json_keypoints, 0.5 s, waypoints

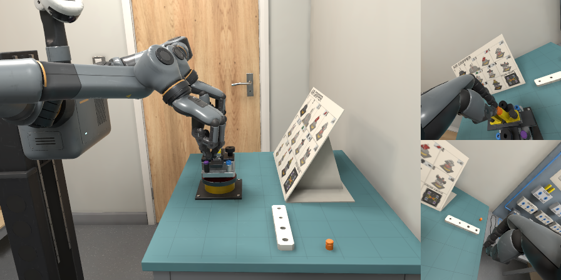R 508 -286 220, 0 -1 -100, 96 -27 0, 0, tips 14 43 122, 24 51 125, 6 44 68, -13 41 61. L 501 -11 221, 7 -3 -100, -94 -34 -6, 0, tips 16 -40 123, 24 -51 125, 6 -44 69, -13 -41 61. Base. Camera 584 -1019 467, -10 95 -28, 99 8 -6
{"right": {"points": [508.3, -285.1, 339.8, 498.7, -283.1, 219.8, 517.9, -288.6, 219.8], "thumb": [13.9, 42.6, 122.0], "index": [23.8, 51.2, 124.6], "middle": [5.6, 44.0, 68.4], "ring": [-13.3, 41.1, 60.6]}, "left": {"points": [492.3, -8.4, 340.9, 491.8, -14.8, 220.6, 510.5, -8.0, 221.9], "thumb": [15.7, -40.3, 123.2], "index": [23.8, -50.5, 124.8], "middle": [5.6, -43.5, 69.3], "ring": [-13.3, -41.3, 61.2]}, "base": [0.0, 0.0, 0.000]}

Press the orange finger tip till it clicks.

{"right": {"points": [509.0, -285.8, 339.7, 499.4, -283.7, 219.7, 518.7, -289.1, 219.7], "thumb": [15.5, 44.1, 121.5], "index": [23.8, 50.1, 124.6], "middle": [5.6, 44.0, 68.5], "ring": [-13.4, 41.3, 60.2]}, "left": {"points": [493.6, -9.4, 321.0, 491.7, -14.8, 200.7, 510.6, -8.1, 201.8], "thumb": [17.2, -46.5, 121.4], "index": [22.7, -43.0, 121.8], "middle": [5.6, -43.5, 69.7], "ring": [-13.2, -41.4, 61.3]}}
